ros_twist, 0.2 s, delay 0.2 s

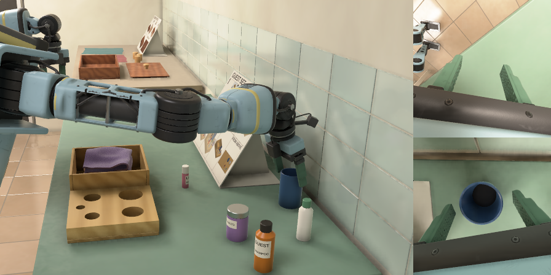R 586 -632 890, 27 -12 -95, -43 -90 -1, 91. L 518 298 1004, -1 1 -100, 100 0 -1, 61. Base. Camera -480 -1158 1391, 75 57 -33, 61 -79 2

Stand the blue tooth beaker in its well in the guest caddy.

right_twist: {linear: {x: 0.013, y: -0.009, z: -0.048}, angular: {x: 0.00, y: 0.00, z: 0.00}}
right_gripper: {position: 0.091}
left_twist: {linear: {x: 0.000, y: 0.000, z: 0.000}, angular: {x: 0.00, y: 0.00, z: 0.00}}
left_gripper: {position: 0.061}
cmd_vel: {linear: {x: 0.000, y: 0.000}, angular: {z: 0.00}}
